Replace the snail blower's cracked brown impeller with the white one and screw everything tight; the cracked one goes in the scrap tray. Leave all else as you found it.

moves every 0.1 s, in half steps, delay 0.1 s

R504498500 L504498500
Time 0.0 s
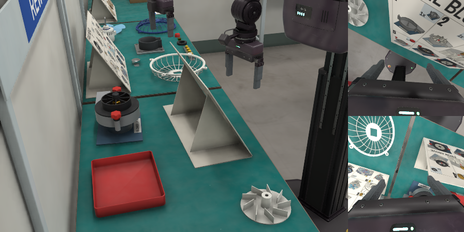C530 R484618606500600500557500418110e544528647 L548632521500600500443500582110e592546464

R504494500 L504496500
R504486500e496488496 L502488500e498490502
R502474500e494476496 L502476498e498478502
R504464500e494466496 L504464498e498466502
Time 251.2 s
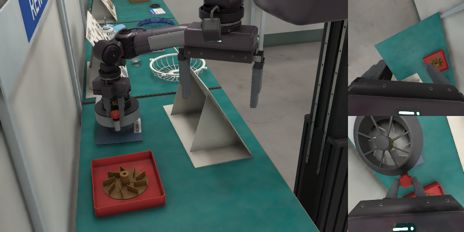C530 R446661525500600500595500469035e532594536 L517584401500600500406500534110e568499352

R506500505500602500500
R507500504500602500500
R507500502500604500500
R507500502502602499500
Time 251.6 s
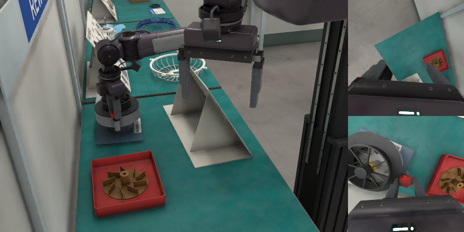C530 R445661525500600499545499410035e535595532 L517584402500600500406500534110e569499352

R507500502502602499500
R506500500502602499500
R506500500499602498500
R506500500499602498500
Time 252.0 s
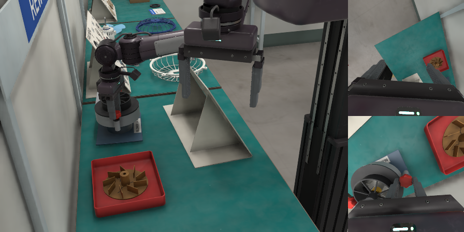C530 R445661525499600499459499409035e536595529 L517584402500600500406500534110e569499352

R506500498499602498500
R508500498499602498500
R508500498499602498500
R506500498499602498500
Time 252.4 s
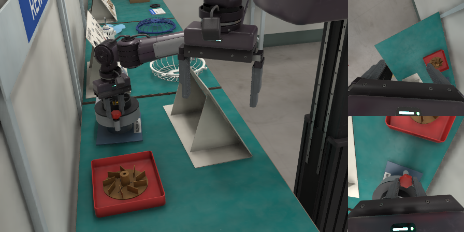C530 R445661526499600500410499455035e535595527 L517584402500600500406500534110e569499352

R506500498499602498500
R506500498499602498500
R504500499498602499500
R504500501498602499500
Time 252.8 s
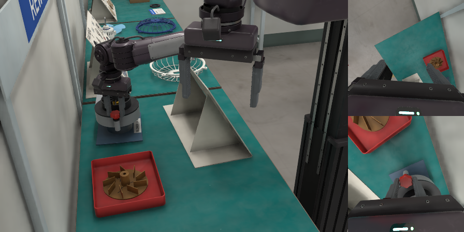C530 R446661526499600500409499541035e530593521 L517584402500600500406500534110e569499352

R502500499499602498500
R502500499499602498500
R502500499498602499500e468480464
R501500502498596499514
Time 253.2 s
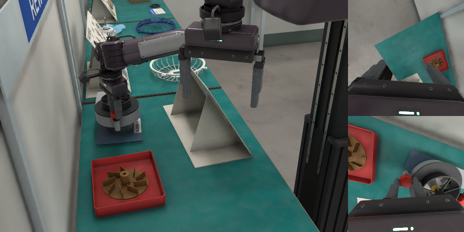C530 R446661525500600500464499593035e525589513 L517584402500600500406500534110e569499352

R501500502498560499511
R501500502498520501500
hold
hold
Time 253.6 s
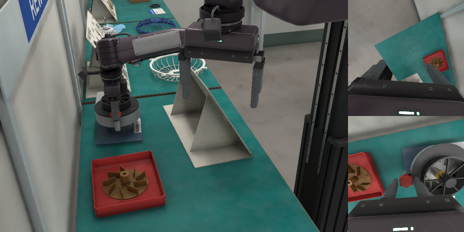C530 R446661525500600500491500600049e523587510 L517584402500600500406500534110e569499352

hold
R501498502500492500500
R501498502500456500500
R502498501500418500500
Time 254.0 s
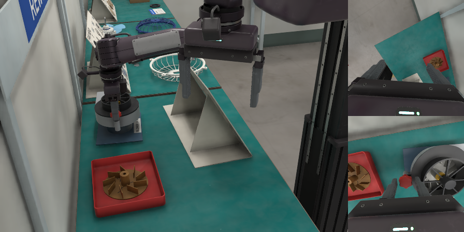C530 R446661525500600500476500597046e523588511 L517584402500600500406500534110e569499352

R503498503500400500500e523520541
R502498501500396500500
R502498501500396500500
R502498501498398501500
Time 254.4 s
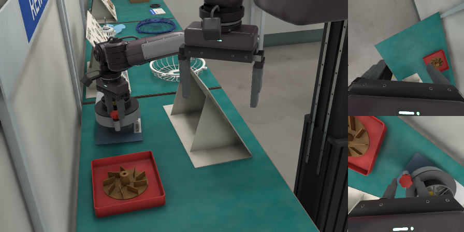C530 R446661525500600501415500552046e529592520 L517584402500600500406500534110e569499352

R503498503498398501500
R502498501498398501500
R502498501500398500500
R502500501500398500500
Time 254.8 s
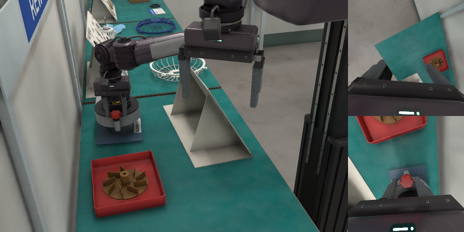C530 R446661525500600500403500477046e533594525 L517584402500600500406500534110e569499352

R502500501498398501500
R501500502498398501500
R501500502500400500500
R501498502500398500500
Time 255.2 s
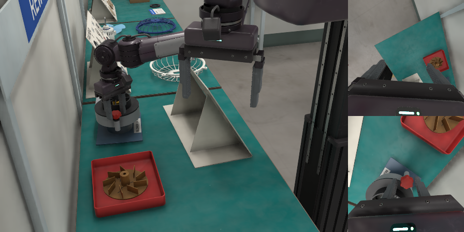C530 R446661525500600500447500415046e536595529 L517584402500600500406500534110e568499352

R502498501498398501500
R502500501498398501500
R501500502500398500500
R501498502500398500500
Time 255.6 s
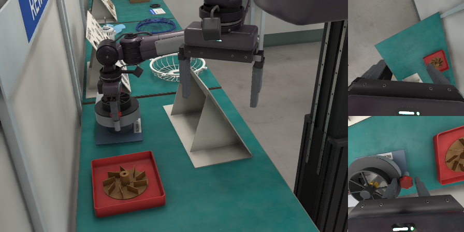C530 R446661525500600500523500403046e536595531 L517584402500600500406500534110e568499352

R500498500498398501500
R502500499498398501500
R502500499500398500500
R502498501500398500500
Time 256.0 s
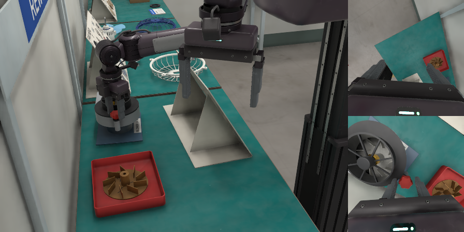C530 R446661525500600500585500448046e534595534 L517584402500600500406500534110e568499352

R502498501500398500500
R502500499500400500500
R501500502500398500500
R502498501498398501500
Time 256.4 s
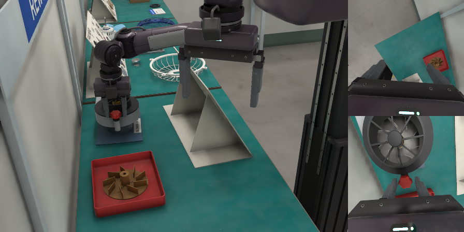C530 R446661525500600501599500513046e531593537 L517584402500600500406500534110e568499352

R502496501498398499500
R502498499500398500500
R501498502500398500500
R502498501500398500500
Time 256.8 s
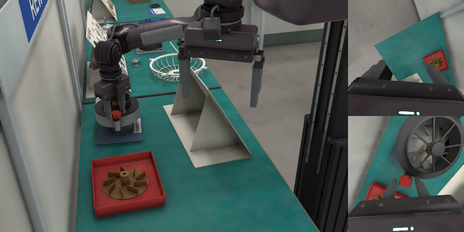C530 R446661525500600500552500585046e523589546 L517584402500600500406500534110e569499352

R502498501500398500500
R502498501499406498500
R502498501499442498500
hold
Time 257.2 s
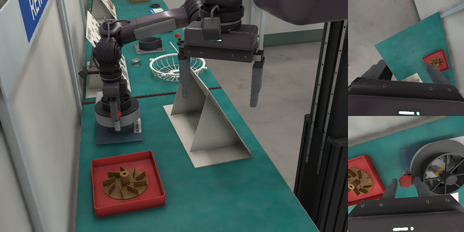C530 R446661525500600501493499600046e518585552 L517584402500600500406500534110e569499352

R502498499498498501500
R502498499498500501460
R502498501500502500460
R502498501500502500460
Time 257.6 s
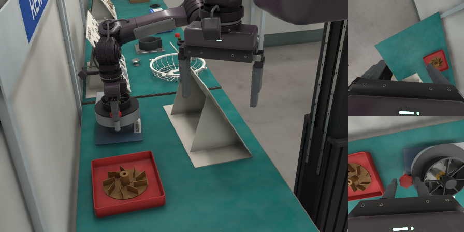C530 R446661525500600500490500599043e518584553 L517584402500600500406500534110e569499352

R502498499500500500460
R502498499500500500490
R502498499500500500490
R502498499501500502490
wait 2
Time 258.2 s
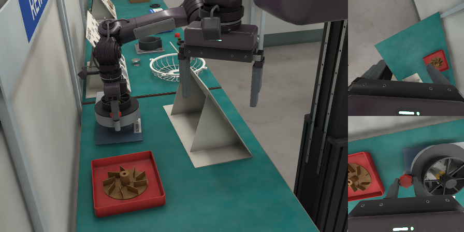C530 R446661525500600500490500599035e518584553 L517584402500600500406500534110e569499352

hold
hold
R502498501500544500500e509510481
R502498501500588500500
R502498501500604500500
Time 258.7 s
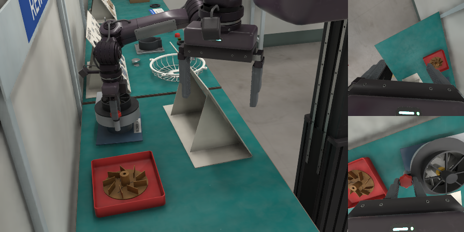C530 R446661525500600499522501597035e520587549 L517584402500600500406500534110e569499352

R502498501500606500500e523522460
R502498501502606499500
R502498501502604499500
R503498503500604500500
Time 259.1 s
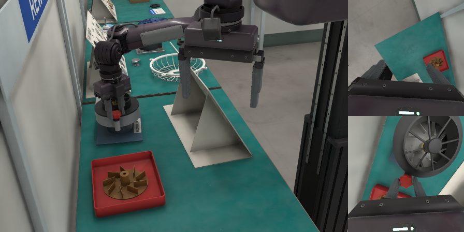C530 R446661525500600500580501560035e525591543 L517584402500600500406500534110e569499352

R503498503499606498500
R504498505499604498500
R506498505499604498500
R506498505499604498500
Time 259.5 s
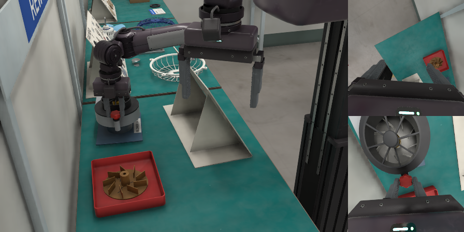C530 R446661525499600500599500484035e531593537 L517584401500600500406500534110e569499352

R506498507499604498500
R506498507499606498500
R507500504499606498500
R507500504499604498500
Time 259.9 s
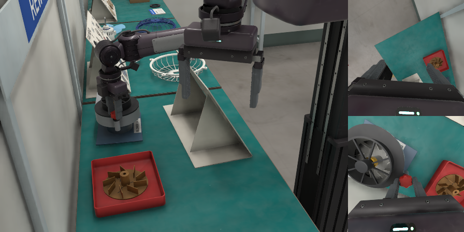C530 R445661525499600500557500418035e535595533 L517584401500600500406500534110e569499352

R507500504499604498500
R509500503499604498500
R509500502498604499500
R509500502498604499500
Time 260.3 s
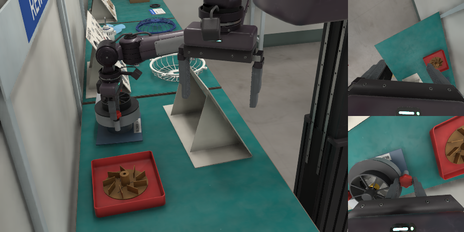C530 R445661525499600501471500404035e537595530 L517584402500600500406500534110e569499352

R508500500498604499500
R508500500498606499500
R510500499498604499500
R508500500496604499500
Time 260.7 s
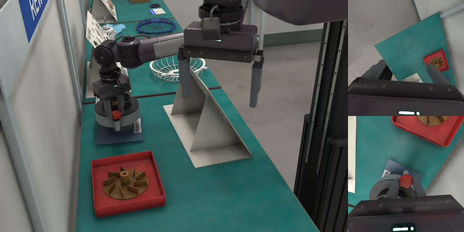C530 R445661526500600501411500454035e535595527 L517584402500600500406500534110e569499352

R508500498498604501500
R508500498498604501500
R506500498498604501500
R505502496500604500500
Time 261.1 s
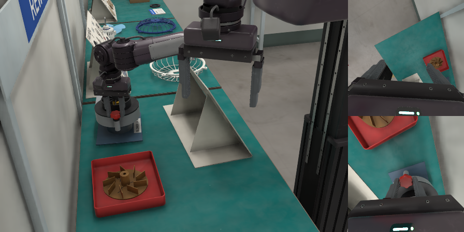C530 R446661526500600500402500522035e532594524 L517584402500600500406500534110e569499352

R505502496500604500500
R504502499500604500500
R504502499500604500500
R502502499500604500500
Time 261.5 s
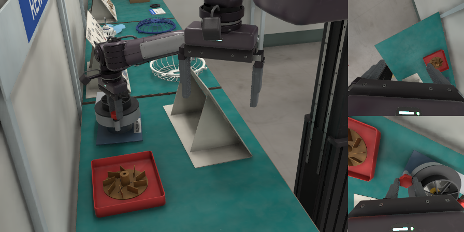C530 R446661525500600500457500590035e525590514 L517584402500600500406500534110e569499352

R502500499500604500500e478480467
R502500499500606500500e490490486
R502500501500598500514e493496496
R501500502500560500511
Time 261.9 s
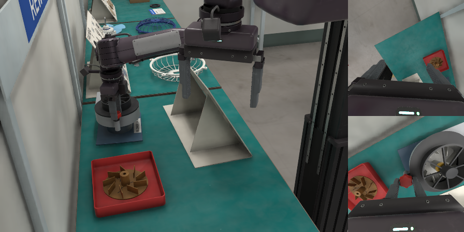C530 R446661525500600500525500597035e523587510 L517584402500600500406500534110e569499352

hold
R501500504500502500500
hold
R501498502
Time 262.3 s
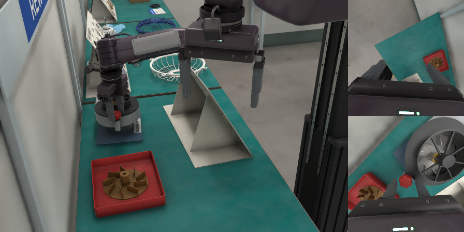C530 R446661525500600500541500591046e522587509 L517584402500600500406500534110e569499352

R501498502500492500500
R501498502500454500500
R501498504500414500500e517518537
R501500502500396500500
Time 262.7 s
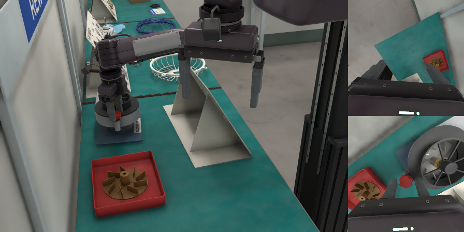C530 R446661525500600500509500600046e524589513 L517584402500600500406500534110e569499352

R502500501500394500500
R502498501498394501500
R503500503498394501500
R502500501498394501500
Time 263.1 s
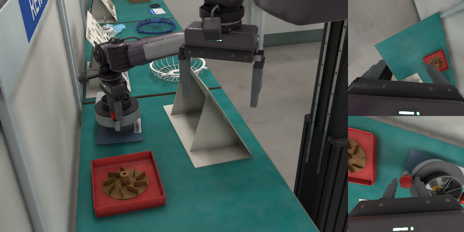C530 R446662525501600500442500581046e528592519 L517584402500600500406500534110e569499352

R502498499498394501500
R501496502499394502500
R501498504501394502500
R503498503500394500500
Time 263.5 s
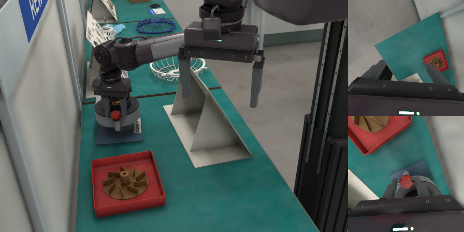C530 R446661525500600500400500503046e534594526 L517584402500600500406500534110e569499352

R502498501498394501500
R502500501498394501500
R501498502500394500500
R501498502500394500500
